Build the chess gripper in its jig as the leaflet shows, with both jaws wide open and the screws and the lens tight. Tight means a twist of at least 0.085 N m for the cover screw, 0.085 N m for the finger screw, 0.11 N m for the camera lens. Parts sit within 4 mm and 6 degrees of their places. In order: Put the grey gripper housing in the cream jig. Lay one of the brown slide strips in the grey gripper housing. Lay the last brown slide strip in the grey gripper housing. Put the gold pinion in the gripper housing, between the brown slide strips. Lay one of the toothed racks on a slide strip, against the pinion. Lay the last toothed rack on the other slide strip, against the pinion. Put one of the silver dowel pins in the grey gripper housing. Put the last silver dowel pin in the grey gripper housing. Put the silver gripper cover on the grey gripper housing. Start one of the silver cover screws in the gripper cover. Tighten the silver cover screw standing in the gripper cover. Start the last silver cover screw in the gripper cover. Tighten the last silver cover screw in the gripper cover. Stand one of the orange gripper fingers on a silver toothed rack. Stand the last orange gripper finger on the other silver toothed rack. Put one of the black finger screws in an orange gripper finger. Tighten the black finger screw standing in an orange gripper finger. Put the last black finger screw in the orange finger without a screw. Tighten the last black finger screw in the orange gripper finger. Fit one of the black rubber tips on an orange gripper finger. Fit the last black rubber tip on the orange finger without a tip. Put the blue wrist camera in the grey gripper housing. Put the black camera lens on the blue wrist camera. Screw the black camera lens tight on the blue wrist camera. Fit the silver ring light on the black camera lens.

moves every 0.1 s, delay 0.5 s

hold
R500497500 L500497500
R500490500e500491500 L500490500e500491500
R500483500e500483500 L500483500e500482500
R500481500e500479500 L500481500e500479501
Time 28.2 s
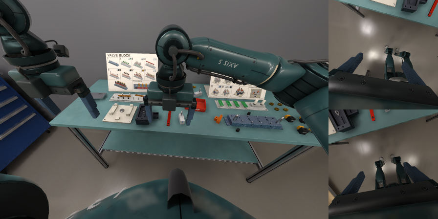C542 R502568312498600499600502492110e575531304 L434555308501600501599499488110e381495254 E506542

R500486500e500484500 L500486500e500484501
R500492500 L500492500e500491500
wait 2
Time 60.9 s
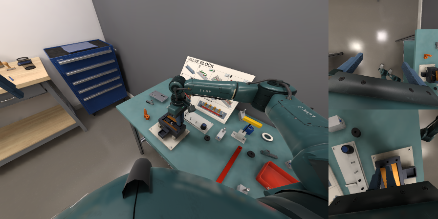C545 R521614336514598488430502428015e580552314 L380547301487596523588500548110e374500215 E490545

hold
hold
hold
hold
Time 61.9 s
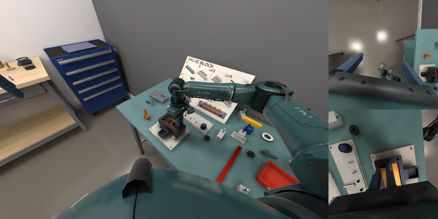C545 R520617337514598488430502428015e579554314 L380547301487596523588500548110e374500215 E490545

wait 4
R501495500e501494501
R505488501500502500506
R520481503502509499500
R535476505503517499508
R545474507504522499500
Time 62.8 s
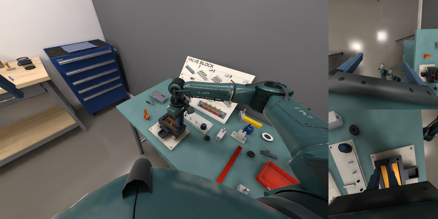C545 R520617337514598488430502428022e579554314 L380547301487596523588500548110e374500215 E490545

R548474508504523498506
R549473508504523498500
R549474507504523498503
R551478505503525498500
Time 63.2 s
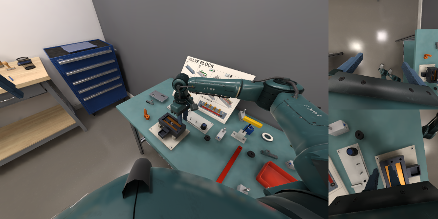C545 R526611338514598489424504435032e583550314 L380547301488596523588500548110e375500215 E490545

R552483502503527498500
R553489499504529498500
R555494497505530498500
R556498495504532498500
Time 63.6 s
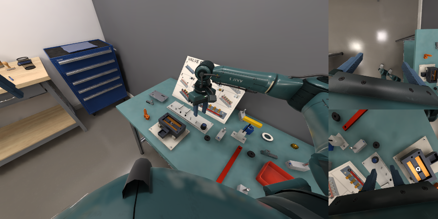C545 R546600341512599491407508465041e599545306 L380547301487596523588500548110e374500215 E490545

R556501494504533499500
R556502492504533499500
R557501491504533498500
R557500491504533498500
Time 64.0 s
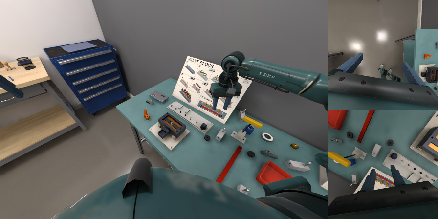C545 R569593341511599492401511506041e612541294 L380547301488596523588500548110e374500215 E490545

R558499492504533499500
R556500492503532500500
R554502492503532500500
R552505491503530499500
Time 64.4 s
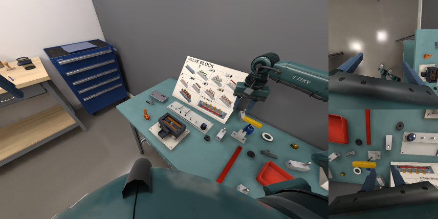C545 R592593338508599493416511553041e623540279 L380547301487596523588500548110e374500215 E490545

R551509489502529500500
R547517486502526500500
R543525483502523500500
R540531480502520500500
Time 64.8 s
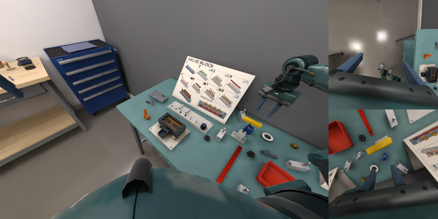C545 R613593335506600494447508584041e628539266 L380547301487596523588500548110e374500215 E490545

R539534479502519500500
R538535479501519500500
R538534480501518501500
R534531482502516501500
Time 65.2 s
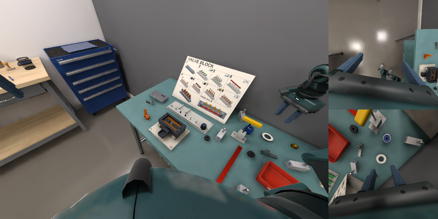C545 R637599330504600496491505600041e630538259 L380547301487596523588500548110e374500215 E490545

R529527484501514500500
R520519489501510500500
R513511495501506500500
R507505497500503500500
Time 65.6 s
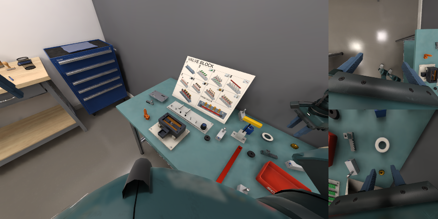C545 R653614322502600497521503598041e631538256 L380547301487596523588500548110e374500215 E490545

hold
hold
hold
hold
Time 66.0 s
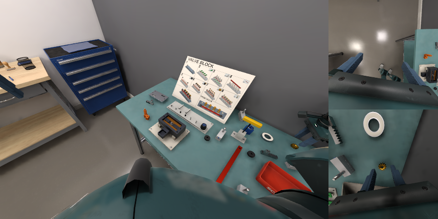C545 R664624317500600498537502593041e630539258 L380547301487596523588500548110e374500215 E490545

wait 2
R499502500
R499506499
R499512498
R498516497
R498516498
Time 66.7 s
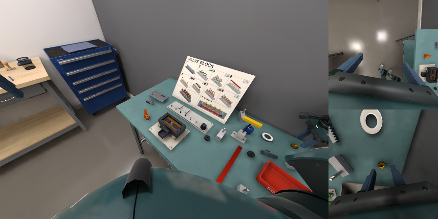C545 R666625316500600498540502592041e630540259 L380547301487596523588500548110e374500215 E490545

R499512499
R500508499
R500504500
R500502500
